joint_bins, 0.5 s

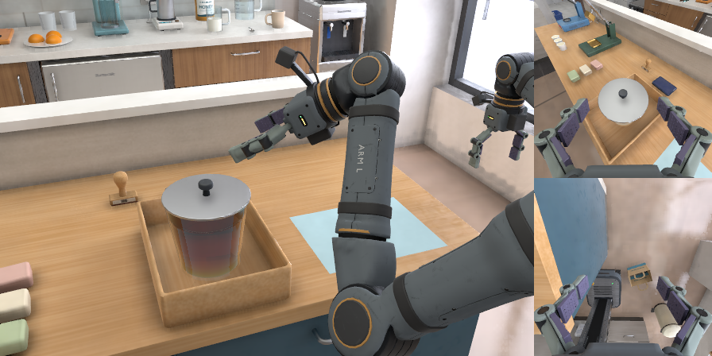R joints 52 0 57 0 -109 0, 641 -216 955, 0 0 -100, 0 -100 0, 106. L joints 23 32 127 -13 -110 41, 517 438 1166, 52 67 -53, 79 -61 0, 106. Torso joints 744. Camera -190 655 1503, 83 -30 -48, -34 -94 0

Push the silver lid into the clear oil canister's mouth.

done
